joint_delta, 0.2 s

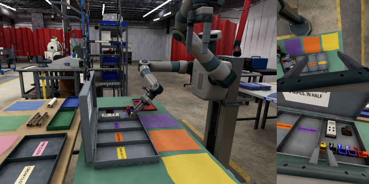R joints 93 10 -112 112 -140 82 113, 649 61 54, 70 1 -72, 2 -100 0, 24. L joints 130 -6 74 75 53 114 96, 459 561 527, 0 0 -100, 0 100 0, 128. Torso joints 657. Base. Camera 861 1320 537, -19 -95 -24, -98 19 2

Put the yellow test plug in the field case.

R499501499497500491492495 L500501500498501500501500 B500500500
